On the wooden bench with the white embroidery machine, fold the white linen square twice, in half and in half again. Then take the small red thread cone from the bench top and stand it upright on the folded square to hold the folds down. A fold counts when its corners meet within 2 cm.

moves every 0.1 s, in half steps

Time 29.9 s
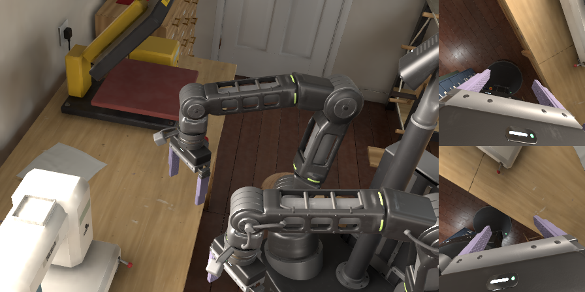C539 R505730484500600500441500581110e589656493 L532729403500600500441500581110e616656398

R502498499 L502498499
R493504511500506500500
R477512527499514503500
R460518546500524504500
R448522558500530504500 L503500501
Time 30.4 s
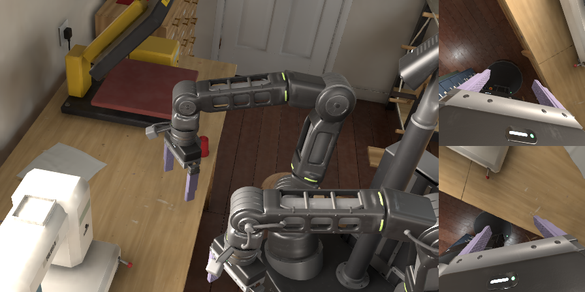C539 R498733492498600500452499588110e585656494 L532729403500600500441500581110e616656398

R441526566500534507500
R439528567500536507500
R441526566501536506500
R438526565501534506500
R435526563500534507500
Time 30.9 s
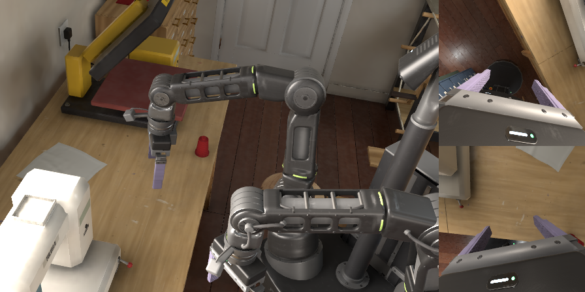C539 R481741510494600501484498599110e569656498 L532729403500600500441500581110e616656398

R433526559501534509500
R430526554502530508500
R428526548501526506500
R427526542500524507500
R427524537501524509500
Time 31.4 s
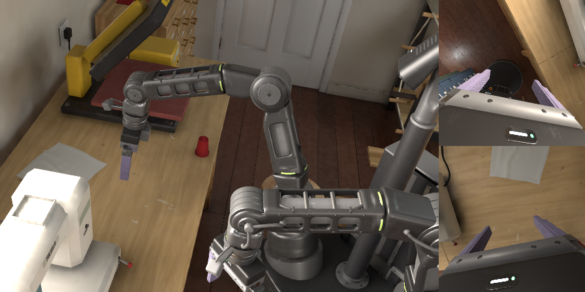C539 R461749524489599503511499599110e551661506 L532729403500600500441500581110e616656398

R425522534502522508500
R424522532502522508500
R422524533500522507500
R422524533500522507500
R422524533502522508500e439554522
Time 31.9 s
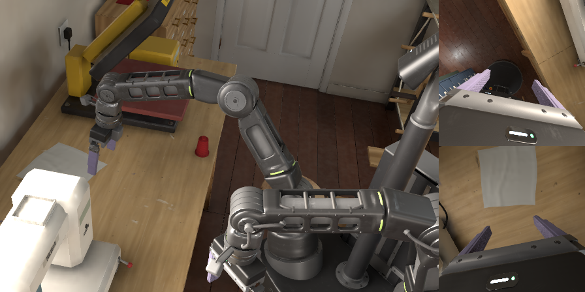C539 R440756534485599506532499595110e533673512 L532729403500600500441500581110e616656398

R424522532502522508500
R432520530501520506500
R441516522501516506500
R463510516501510506500
hold
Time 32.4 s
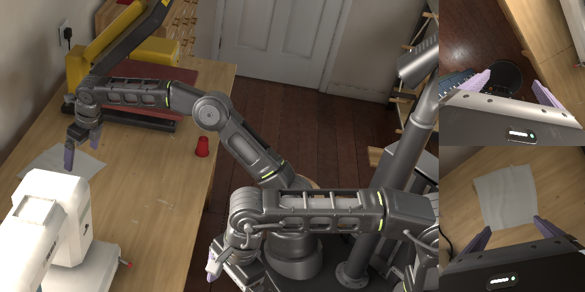C539 R425761540483598509545500589110e519688514 L531729403500600500441500581110e616656398

hold
hold
hold
hold
hold
R503494498
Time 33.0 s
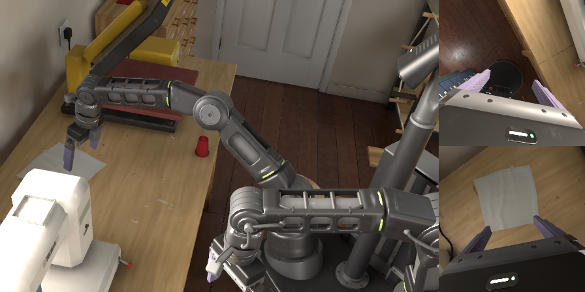C539 R425761540482598509545500589110e519687514 L532729403500600500441500581110e616656398

hold
R503496498
hold
hold
R503522498498500497500
R502550496495500491500
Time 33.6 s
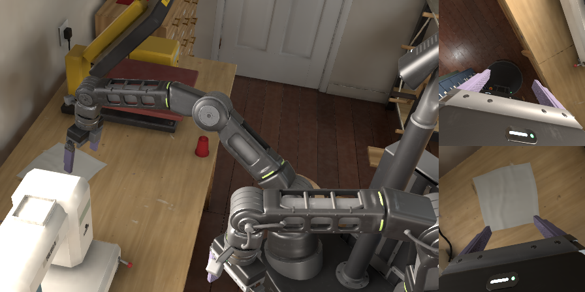C539 R425764540484598508545500589110e519688514 L532729403500600500441500581110e616656398

R500566496496500489500
R501566495496500489500
R502552496
R503536498499500498500
R503528501
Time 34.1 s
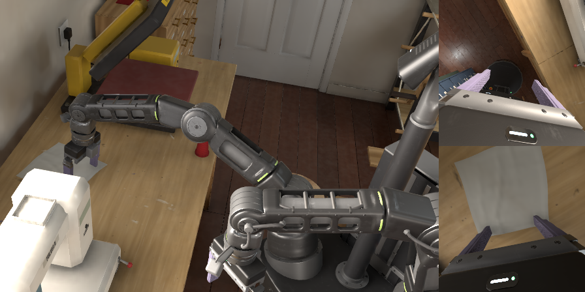C539 R425779539491599505545500589110e512698515 L532729403500600500441500581110e616656398

R503524501500500500500
R503512501
hold
R502504499
hold
R506504499
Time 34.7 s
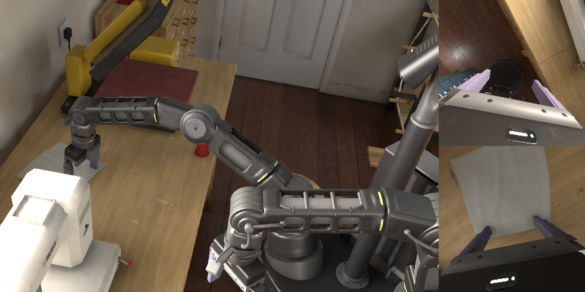C539 R424781539491599505545500589110e512700515 L532729403500600500441500581110e616656398

R525502499
R547500501
R563500501
R568500498
R571500499
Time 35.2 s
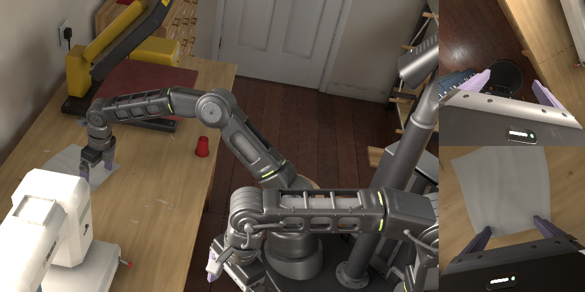C539 R438781539490599505545500589110e521687517 L532729403500600500441500581110e616656398

R571500499
R571500499
R571500499
R569500500
R567500501
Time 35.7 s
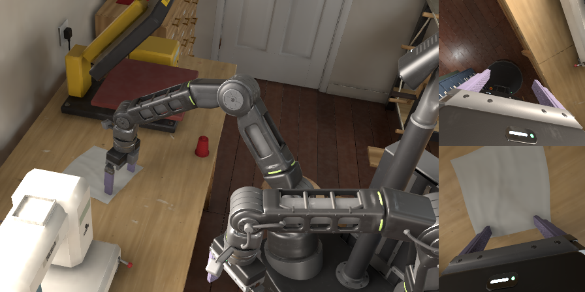C539 R456781539490599505545500589110e534674515 L532729403500600500441500581110e616656398

R563500501
R552500498
R530500499
hold
R503500501
hold
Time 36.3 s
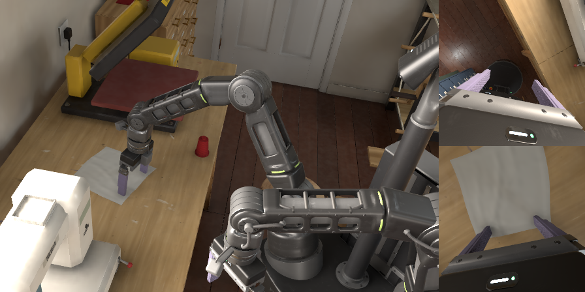C539 R464781539491599505545500589110e540669514 L532729403500600500441500581110e616656398

R503498501500500500490
R503478501500500500490
R506458506499500498490
R522456526497500495500
R541466550495500491460
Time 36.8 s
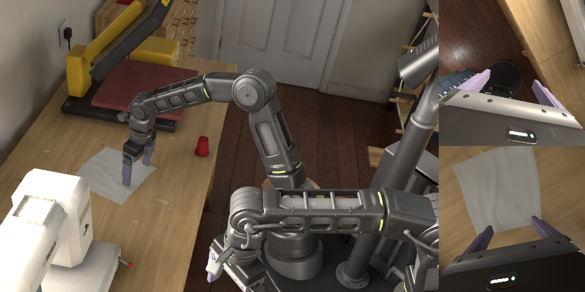C539 R468774543494600503545500589096e542668513 L532729403500600500441500581110e616656398

R547478561495500491460
R547490561495500491460
R541496550496500493460
R532498539500500496460
R518498520501500497464
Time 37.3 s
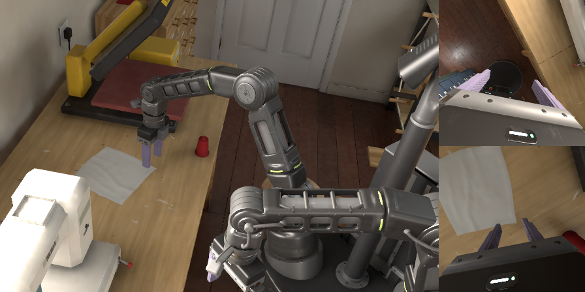C539 R478772557500600500545500589051e543668515 L532729403500600500441500581110e616656398

R507498505
hold
hold
R503516501
R505532501
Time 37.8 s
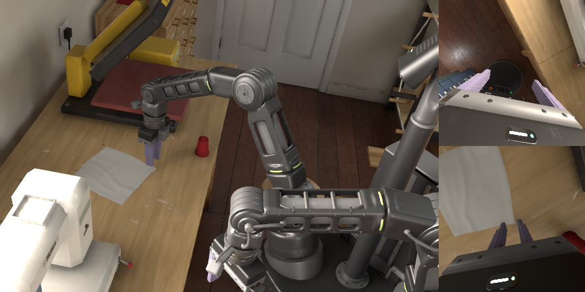C539 R478775557500600500545500589028e543669516 L532729403500600500441500581110e616656398

R506534503
R504526502
R503522501e498510513
R503520498
R504512500
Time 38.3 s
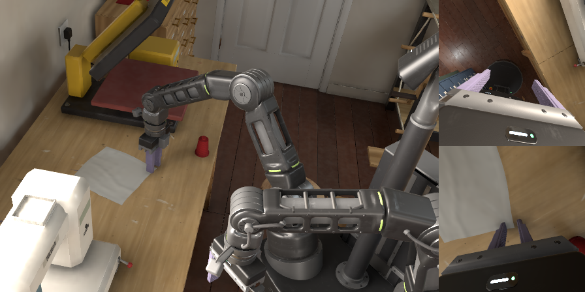C539 R479781558500600500545500589028e541672519 L532729403500600500441500581110e616656398

hold
hold
R502504499500500500472
hold
hold
hold
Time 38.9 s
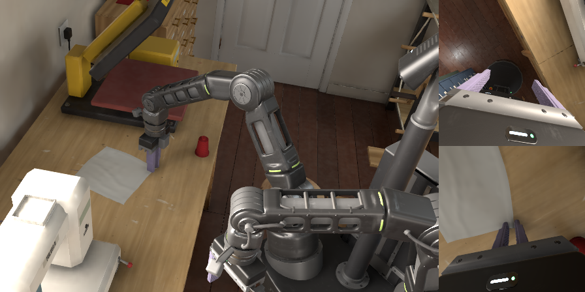C539 R478781557499600500545500589012e541672519 L532729403500600500441500581110e616656398

hold
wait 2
R504504500
hold
hold
R500482493502500499500
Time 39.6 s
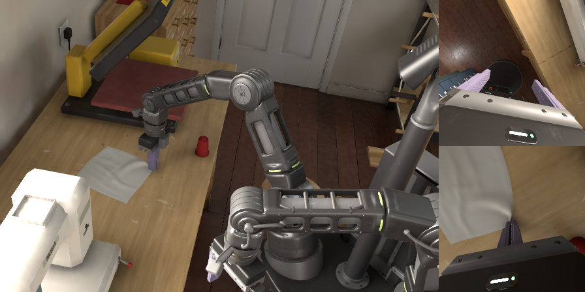C539 R478781557499600500545500589002e541672519 L532729403500600500441500581110e616656398

R498458485503500498500
R491436473505500497500
R488430463505500497500
R485428458505500497500
R483432454507500496500
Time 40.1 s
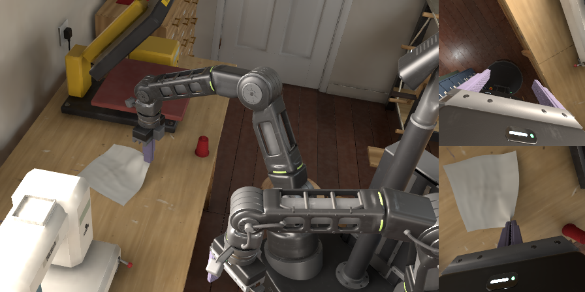C539 R475764549502600505545495589002e545666513 L532729403500600500441500581110e616656398

R480442454507500496500
R478458450507500496500
R478482441507500496500
R475506436507500496500
R474524434507500496500
